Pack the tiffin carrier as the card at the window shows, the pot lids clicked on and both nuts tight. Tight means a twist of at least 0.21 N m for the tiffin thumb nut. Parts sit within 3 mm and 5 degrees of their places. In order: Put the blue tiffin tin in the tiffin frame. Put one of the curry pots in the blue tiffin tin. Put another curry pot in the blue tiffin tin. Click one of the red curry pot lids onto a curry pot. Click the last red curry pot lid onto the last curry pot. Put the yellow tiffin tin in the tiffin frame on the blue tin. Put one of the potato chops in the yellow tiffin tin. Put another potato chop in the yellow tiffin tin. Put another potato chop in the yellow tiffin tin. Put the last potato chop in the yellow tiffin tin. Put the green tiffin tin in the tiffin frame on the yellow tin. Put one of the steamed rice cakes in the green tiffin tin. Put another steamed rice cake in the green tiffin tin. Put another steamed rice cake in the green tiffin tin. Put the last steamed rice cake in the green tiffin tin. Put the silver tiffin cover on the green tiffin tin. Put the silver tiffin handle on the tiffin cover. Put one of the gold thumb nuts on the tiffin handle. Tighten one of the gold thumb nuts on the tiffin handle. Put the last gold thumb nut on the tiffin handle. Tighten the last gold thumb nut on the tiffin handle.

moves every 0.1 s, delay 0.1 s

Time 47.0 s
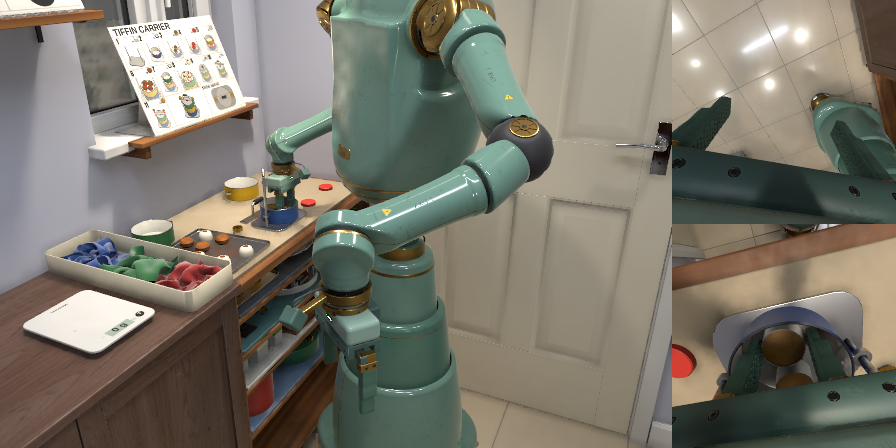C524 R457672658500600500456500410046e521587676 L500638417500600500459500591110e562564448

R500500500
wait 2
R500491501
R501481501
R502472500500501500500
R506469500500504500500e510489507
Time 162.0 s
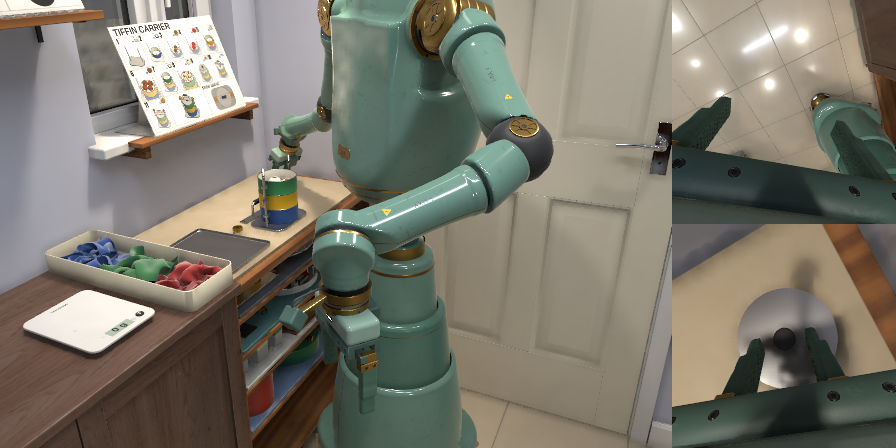C524 R443674745466589530567500574046e493593671 L500638417500600500459500591110e562564448

hold
hold
R500500500500500500472
hold
hold
hold
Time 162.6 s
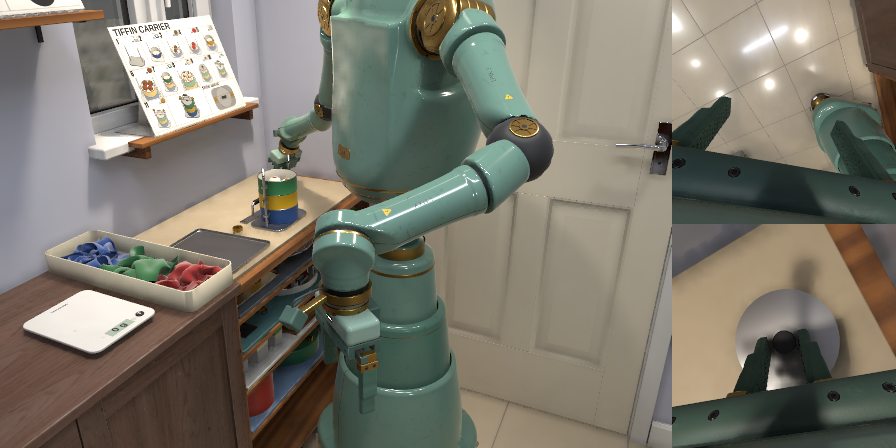C524 R442674745466589531567500574023e493592671 L500638417500600500459500591110e562564448

R501498499
R502492497
R505486494
R508478491
R511475490e517512481
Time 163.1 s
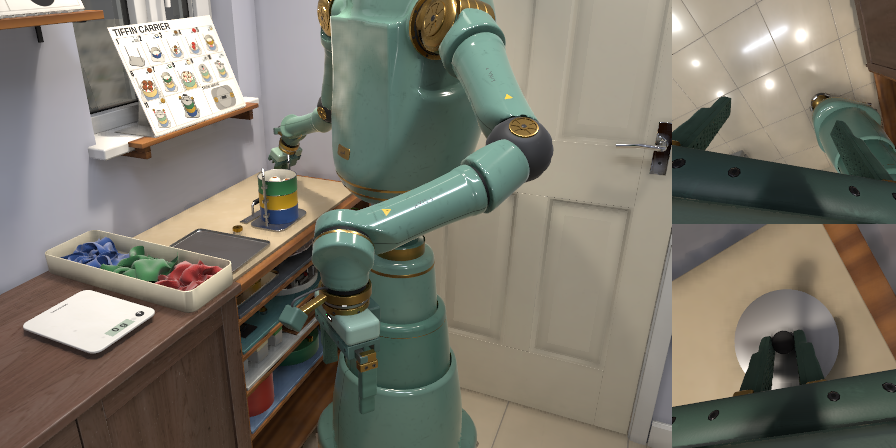C524 R444670743466589531567500574023e498596667 L500638417500600500459500591110e562564448

R508479492e511508486
R505487496
R502494499
R501498500
R500499500
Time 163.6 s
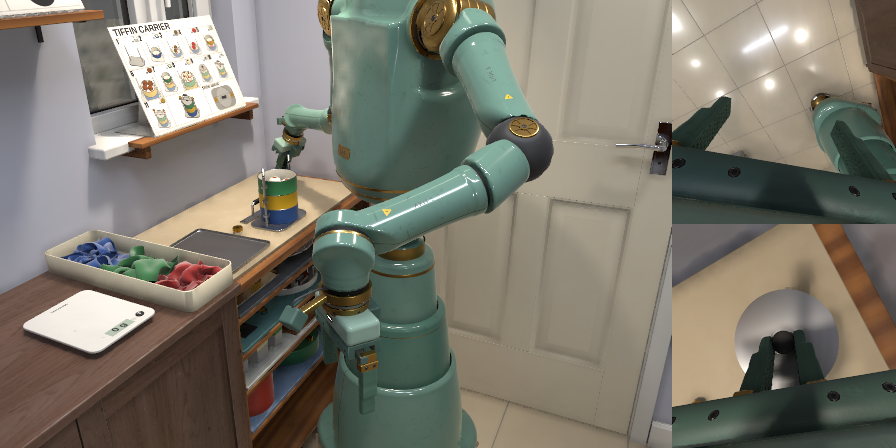C524 R447663740466589530567500574023e502598663 L500638417500600500459500591110e562564449

hold
R500499499
R498496495500496500500
R497492488500491500500
R495485474500483500500
R492478461500476500500
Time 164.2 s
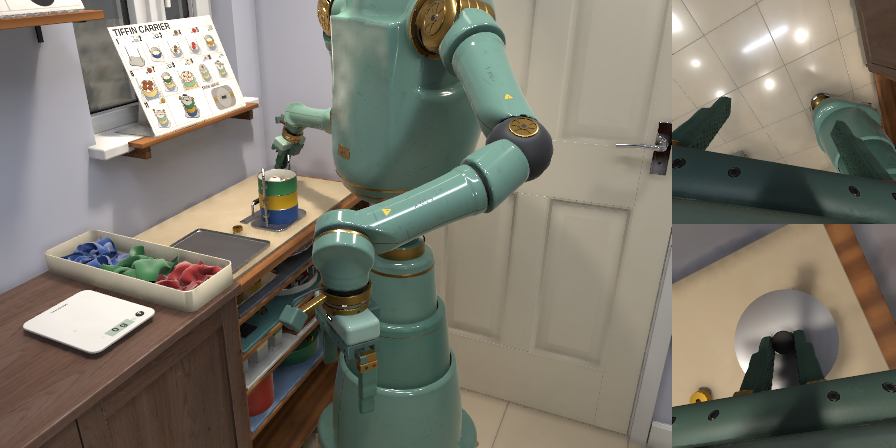C524 R446661737464589528561500579023e504599662 L500638417500600500459500591110e562564448

R491472452499471500500
R490470448499467500500
R490471448499466500500e522499495
R491473448499465500500e519497499
R492474446499465500500e517495503
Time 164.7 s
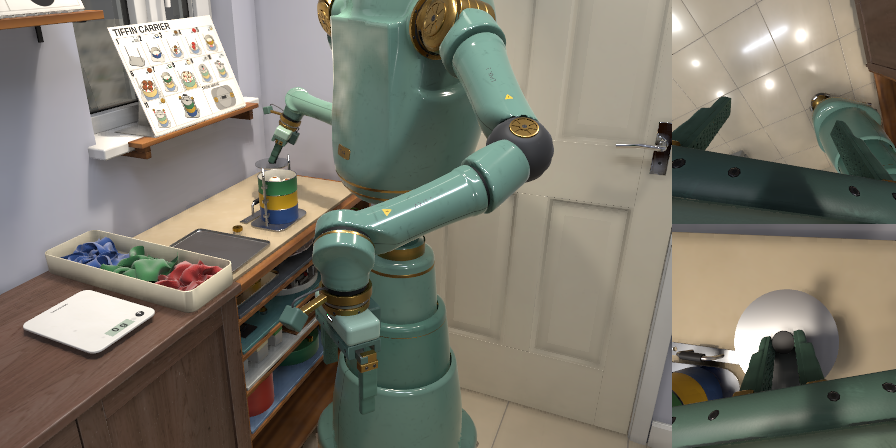C524 R442646711455589506511499599023e516600656 L500638417500600500459500591110e562564448

R493474444499465500500e517493506
R495476444499465500500e514492509
R496479445499465500500e510492511
R498485444499465500500e507493510
R501490443499465500500e506494509
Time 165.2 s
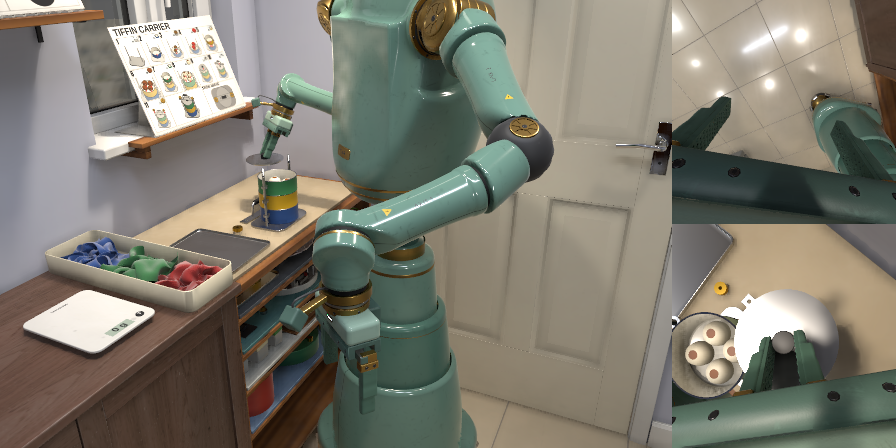C524 R440634680462589476446499584023e525596660 L500638417500600500459500591110e562564448

R510494450499468500500e508494507
R519496460499471500500e511493506
R524499471498476500500e513493503
R523503481499481499500
R515507491500489499500
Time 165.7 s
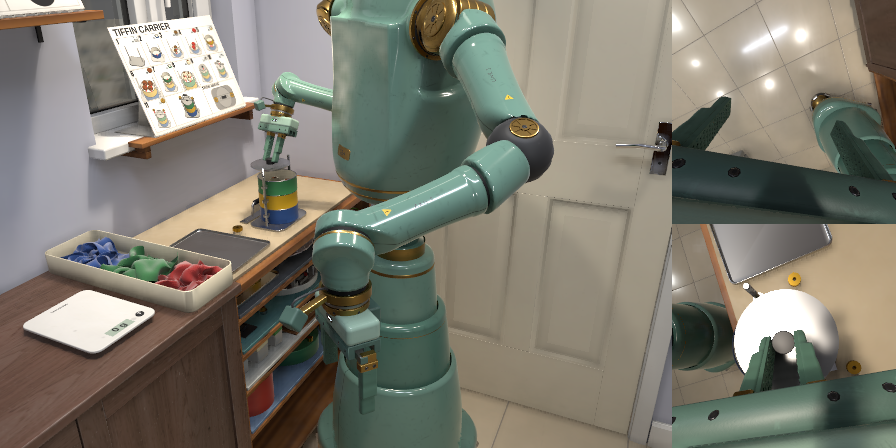C524 R448632662476589461415500552023e530594661 L500638417500600500459500591110e562564448

R506508496500495500500
R502505499
hold
hold
R500500500
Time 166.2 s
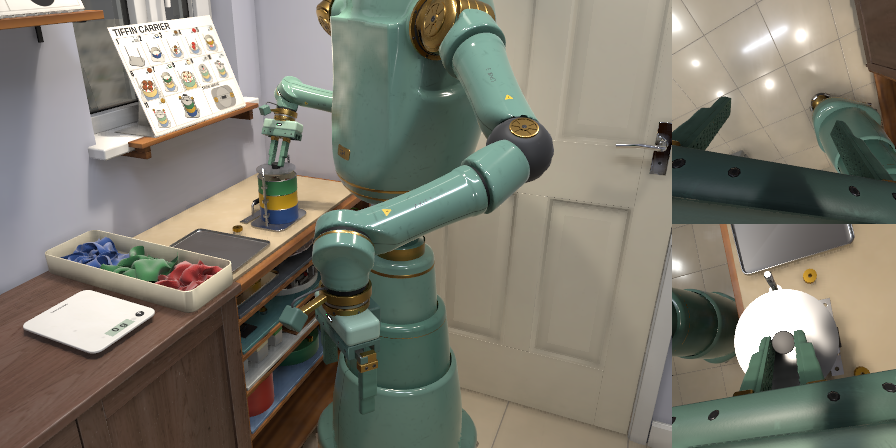C524 R451635660479589460411500546023e532593660 L500638417500600500459500591110e562564448

hold
R500504501
R501508501
R501509501
R500509501
hold
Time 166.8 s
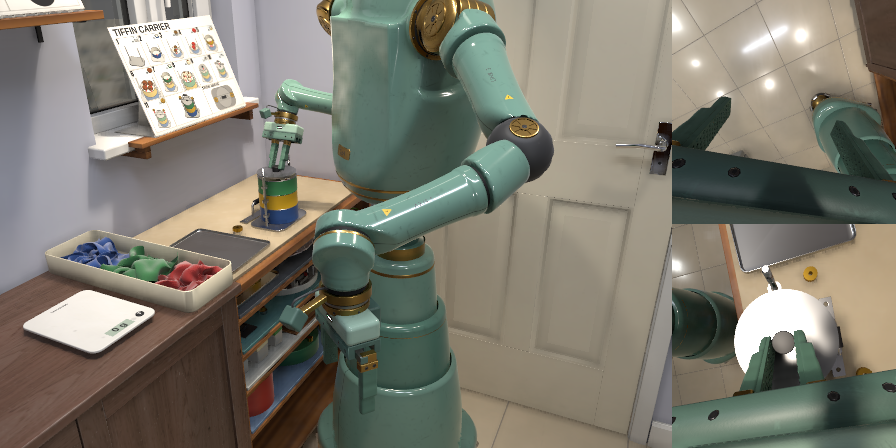C524 R451638660479589460411500546023e531594658 L500638417500600500459500591110e562564448

R500502500500500500514
hold
hold
hold
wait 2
R502494504
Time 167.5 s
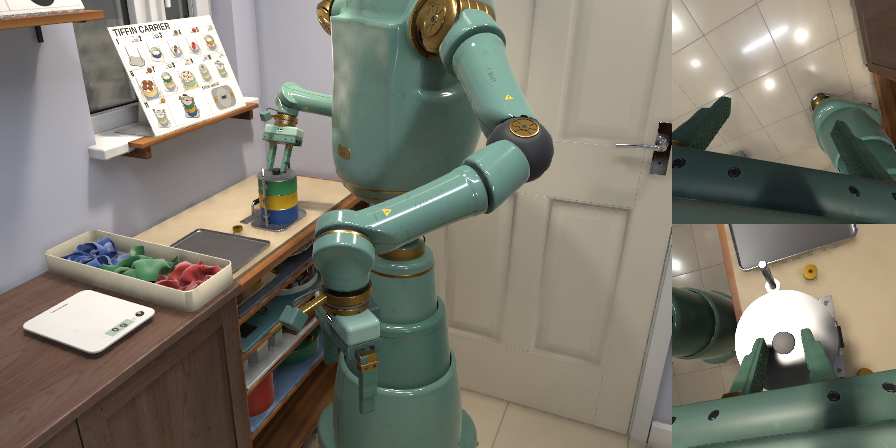C524 R451639660479589460411500546037e531595658 L500638417500600500459500591110e562564448

R503486507e503494508
R506476510e507489515
R508469511e509484522
R506467509e509482524
R502470504e505484521
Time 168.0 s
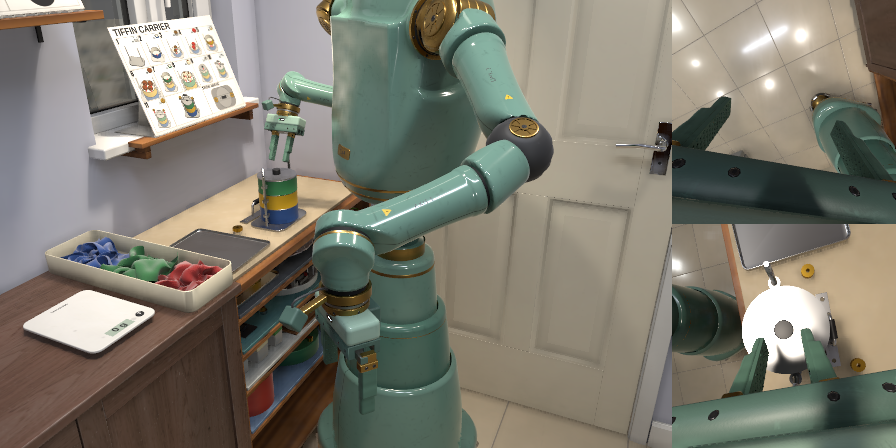C524 R453630664479589460411500546037e534590664 L500638417500600500459500591110e562564448

R500479500
R499488499
R499494499
hold
hold
